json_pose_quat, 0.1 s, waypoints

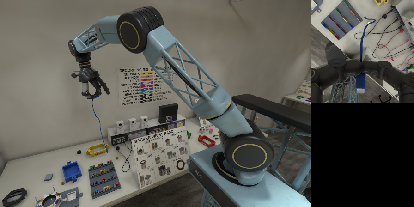R 448 -671 1311, -15 7 -99, -66 -75 5, 0, tips 0 -12 158, 30 95 176, 0 7 161, -30 94 177. Base. Camera 525 222 1636, -44 -81 -39, -89 46 5
{"arm": {"position": [0.448, -0.671, 1.311], "rotation": [0.005, -0.931, 0.356, 0.083], "gripper": 0.000, "thumb": [0.000, -0.012, 0.158], "index": [0.030, 0.095, 0.176], "middle": [0.000, 0.007, 0.161], "ring": [-0.030, 0.094, 0.177]}, "base": [0.000, 0.000, 0.000]}

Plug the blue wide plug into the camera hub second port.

{"arm": {"position": [0.448, -0.672, 1.311], "thumb": [0.000, -0.008, 0.156], "index": [0.030, 0.094, 0.176], "middle": [0.000, 0.000, 0.157], "ring": [-0.030, 0.095, 0.176]}, "base": [-0.106, 0.000, 0.001]}
